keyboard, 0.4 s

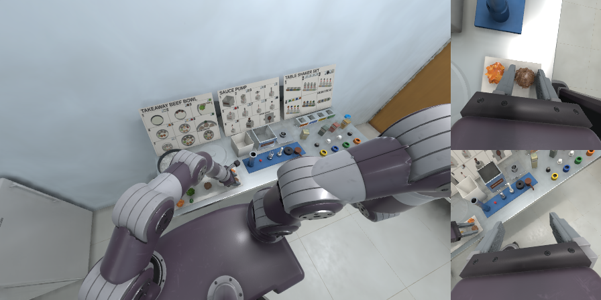R 390 583 265, 7 75 66, 99 -1 -10, 94. L 57 854 381, 50 85 17, 32 0 -95, 44. Base. Camera 884, 0 83 56, 100 0 0

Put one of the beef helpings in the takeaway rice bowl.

L> d1 r3 x3
